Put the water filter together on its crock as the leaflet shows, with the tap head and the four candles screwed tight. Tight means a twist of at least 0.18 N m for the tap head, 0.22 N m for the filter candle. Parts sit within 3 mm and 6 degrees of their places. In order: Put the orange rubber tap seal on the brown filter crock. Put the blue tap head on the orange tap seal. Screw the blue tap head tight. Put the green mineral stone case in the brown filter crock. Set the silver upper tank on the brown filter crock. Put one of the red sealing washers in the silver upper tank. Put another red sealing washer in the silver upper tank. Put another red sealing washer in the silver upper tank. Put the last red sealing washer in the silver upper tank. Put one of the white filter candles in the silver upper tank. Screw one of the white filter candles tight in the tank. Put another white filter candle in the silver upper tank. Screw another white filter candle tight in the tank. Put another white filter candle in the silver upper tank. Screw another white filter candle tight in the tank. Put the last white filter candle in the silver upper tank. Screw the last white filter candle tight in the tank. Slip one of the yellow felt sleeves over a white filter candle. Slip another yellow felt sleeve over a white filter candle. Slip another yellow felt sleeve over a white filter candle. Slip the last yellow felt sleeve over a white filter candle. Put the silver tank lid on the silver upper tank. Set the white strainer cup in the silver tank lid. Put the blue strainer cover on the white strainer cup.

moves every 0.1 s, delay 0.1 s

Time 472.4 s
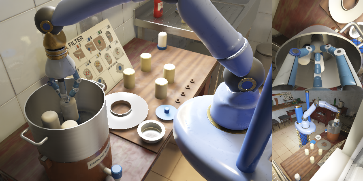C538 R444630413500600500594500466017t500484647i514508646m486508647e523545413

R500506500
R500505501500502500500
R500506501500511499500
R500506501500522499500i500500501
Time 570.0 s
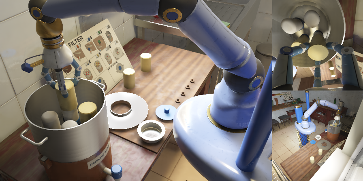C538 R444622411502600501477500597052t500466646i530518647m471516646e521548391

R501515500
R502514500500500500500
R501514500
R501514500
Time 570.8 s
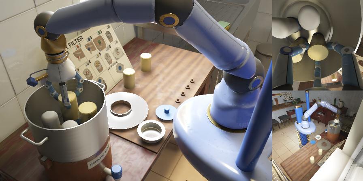C538 R444634412502600501476499597052t500467646i530517647m471517646e520550390

R501505499
R501504499
hold
R500502499
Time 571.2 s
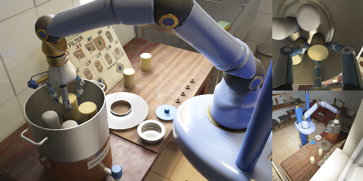C538 R444635412502600501477499597052t500467646i531517647m471517646e519551390

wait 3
R501500500t500504499i494496498m505497498
R501499500t500499500i499500500m501500500
R500498500i501500500m499500500
R500495500t500498500i501500500m498500500
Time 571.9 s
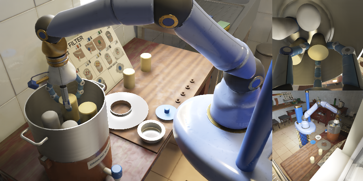C538 R445636412502600501477499597054t500466646i532518647m471518646e519551390

R500490500t500498500i501500500m498501500
R501484499t500498500i502501500m498501500
R501476498500499500500t500498500
R501470497
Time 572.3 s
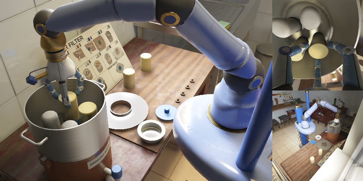C538 R445630411502600501476499597059t500464646i534519647m468519646e520550390

R503464495499498501500i499500500m499500500
R505461496499496501500t500499500i499500500
R510467510499495500500e511490505
R514479526499496500500
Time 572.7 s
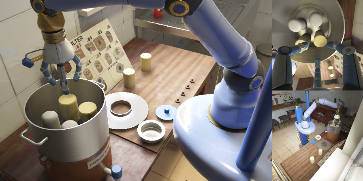C538 R446615410500600500472500596060t500462646i533519647m468519646e525545392

R517491536500496500500
R519499540500496500500
R520502539500496499500
R521503540500496499500
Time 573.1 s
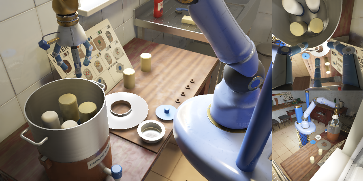C538 R454611426500600499466501594060t500462646i533519647m468519646e529540397

R521502542500496500500
R521500543501496500500
R520501543501496500500m499501500
R519504542500496500500
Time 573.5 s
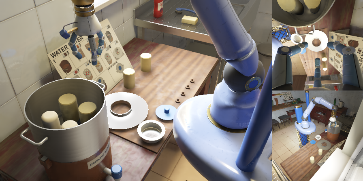C538 R463612444500600500460500592060t500462646i533519647m468519646e533537404

R519506541500496499500e498501513
R520507540501496499500e497502513
R519509539501496500500e498503515
R518512540500495500500
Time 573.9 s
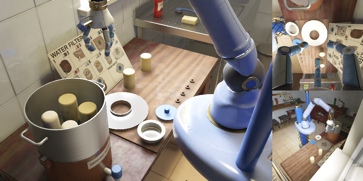C538 R471615462501600500454501589061t500462646i533519647m467520646e532537411

R517514540500495500500
R515516539501495500500
R516520538501495500500
R516523536500494500500
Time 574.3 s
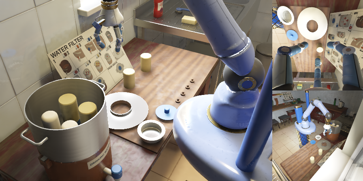C538 R478622480501600500447501585061t500462646i533519647m467520646e530540420

R516525537500494500500
R515525537501495500500
R516525536501495500500
R516525534501494501500
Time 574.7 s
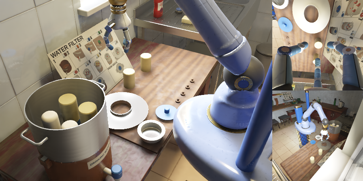C538 R485633496501600499440501580061t500462646i533519647m467520646e527545430

R515526530501495501500
R514527526500496500500e494516520
R509529520500497500500e492516516
R505529513501498500500e494514513
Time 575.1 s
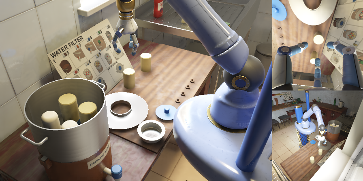C538 R491645509501600499435501576061t500462646i533519647m467520646e524552441

R503529506e495512509
R501527502e494511506
R499526501e494511505
R499524500e495510505
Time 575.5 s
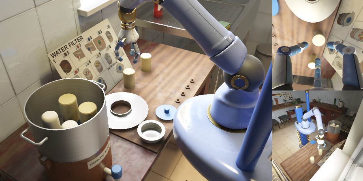C538 R492657511501600500434501575061t500462646i533519647m467520646e522558445

R499518500e496508504
R500514500e497506503
R501513500e497506503
R500513499
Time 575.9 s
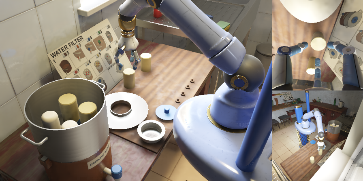C538 R492665512501600500434501575061t500462646i533519647m467520646e520562447

R499512499
R499510499
R500507500
R500504501
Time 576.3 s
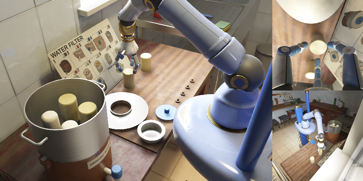C538 R491670511501600500434501575061t500462646i533519647m467520646e518565448

hold
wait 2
Rt500497500i502501500m498501500
hold
hold
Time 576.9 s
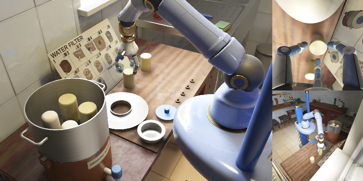C538 R491671511501600500434501575063t500460646i534520647m466520646e518565449

hold
R500501500
R500502500
R499504500
R499505500
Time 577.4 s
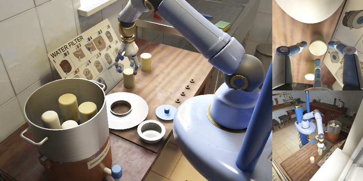C538 R491672511501600500434501575065t500459646i535520647m465521646e518565449

R500506500
R500507500
R500507500
R500506500
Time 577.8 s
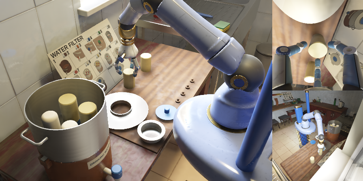C538 R491675511501600500434501575065t500459646i535520647m465521646e517567450

R500504499
R500503499
R500502500
hold
